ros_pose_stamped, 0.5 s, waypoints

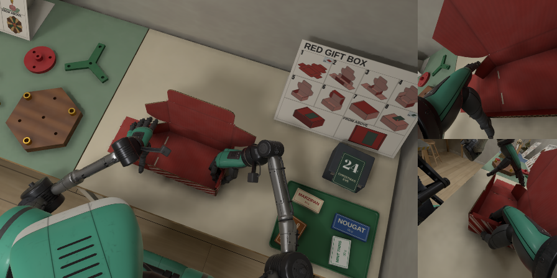R 468 -152 31, -35 3 -94, 3 100 3, 3, tips 18 39 122, 22 56 124, 5 57 123, -12 58 120, -27 58 109. L 474 90 57, -6 -11 -99, -96 -28 9, 96, tips -4 28 112, 25 -143 98, 4 -153 102, -17 -145 98, -39 -123 85. Base. Camera 91 -219 1226, 38 12 -92, 34 -94 2
right_pose: {position: {x: 0.4678, y: -0.1516, z: 0.0307}, orientation: {x: -0.011, y: -0.984, z: -0.015, w: 0.179}}
right_gripper: {position: 0.0031}
right_thumb: {thumb_x: 0.0182, thumb_y: 0.0386, thumb_z: 0.1219}
right_index: {index_x: 0.0221, index_y: 0.0564, index_z: 0.1240}
right_middle: {middle_x: 0.0047, middle_y: 0.0572, middle_z: 0.1230}
right_ring: {ring_x: -0.0121, ring_y: 0.0582, ring_z: 0.1201}
right_little: {little_x: -0.0271, little_y: 0.0584, little_z: 0.1089}
left_pose: {position: {x: 0.4742, y: 0.0902, z: 0.0566}, orientation: {x: 0.800, y: -0.596, z: 0.012, w: 0.063}}
left_gripper: {position: 0.0960}
left_thumb: {thumb_x: -0.0041, thumb_y: 0.0278, thumb_z: 0.1117}
left_index: {index_x: 0.0250, index_y: -0.1427, index_z: 0.0983}
left_middle: {middle_x: 0.0041, middle_y: -0.1530, middle_z: 0.1019}
left_ring: {ring_x: -0.0174, ring_y: -0.1446, ring_z: 0.0975}
left_little: {little_x: -0.0385, little_y: -0.1232, little_z: 0.0845}
base: {forward: 0.0000, left: 0.0000, turn_left: 0.000}

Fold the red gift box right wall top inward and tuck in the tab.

right_pose: {position: {x: 0.4664, y: -0.1521, z: 0.0125}, orientation: {x: -0.011, y: -0.983, z: -0.012, w: 0.182}}
right_gripper: {position: 0.0000}
right_thumb: {thumb_x: 0.0189, thumb_y: 0.0633, thumb_z: 0.1101}
right_index: {index_x: 0.0200, index_y: 0.0426, index_z: 0.1182}
right_middle: {middle_x: 0.0039, middle_y: 0.0535, middle_z: 0.1216}
right_ring: {ring_x: -0.0121, ring_y: 0.0582, ring_z: 0.1200}
right_little: {little_x: -0.0272, little_y: 0.0583, little_z: 0.1089}
left_pose: {position: {x: 0.4755, y: 0.0904, z: 0.0545}, orientation: {x: 0.801, y: -0.596, z: 0.009, w: 0.066}}
left_thumb: {thumb_x: -0.0046, thumb_y: 0.0281, thumb_z: 0.1118}
left_index: {index_x: 0.0308, index_y: -0.1491, index_z: 0.0890}
left_middle: {middle_x: 0.0041, middle_y: -0.1530, middle_z: 0.1020}
left_ring: {ring_x: -0.0174, ring_y: -0.1445, ring_z: 0.0976}
left_little: {little_x: -0.0384, little_y: -0.1233, little_z: 0.0845}
base: {forward: -0.0001, left: 0.0001, turn_left: 0.000}
